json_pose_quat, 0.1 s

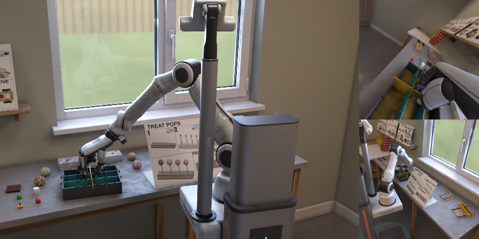R 419 533 56, -1 10 -99, -2 99 10, 0, tips 21 57 176, 33 76 178, 9 76 178, -15 61 79, -31 59 72. Base. Camera -1197 548 832, 92 -24 -30, -25 -97 2
{"arm": {"position": [0.419, 0.533, 0.056], "rotation": [0.005, 0.012, -0.999, -0.051], "gripper": 0.000, "thumb": [0.021, 0.057, 0.176], "index": [0.033, 0.076, 0.178], "middle": [0.009, 0.076, 0.178], "ring": [-0.015, 0.061, 0.079], "little": [-0.031, 0.059, 0.072]}, "base": [0.000, 0.000, 0.000]}

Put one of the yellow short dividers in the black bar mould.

{"arm": {"position": [0.419, 0.533, 0.053], "thumb": [0.022, 0.072, 0.171], "index": [0.032, 0.069, 0.176], "middle": [0.009, 0.070, 0.174]}}
